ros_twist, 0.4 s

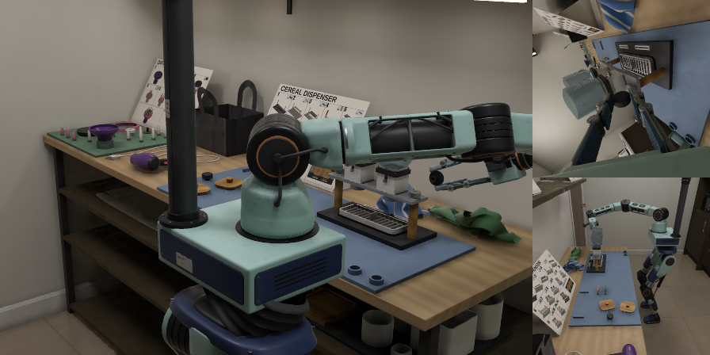R 593 49 190, -23 88 -42, 0 -44 -90, 33. Base. Camera -714 -842 669, 62 73 -30, 76 -65 1

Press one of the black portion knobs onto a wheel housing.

twist: {linear: {x: 0.091, y: 0.118, z: -0.026}, angular: {x: 0.02, y: 0.00, z: 0.03}}
gripper: {position: 0.031}
cmd_vel: {linear: {x: 0.000, y: 0.000}, angular: {z: 0.000}}
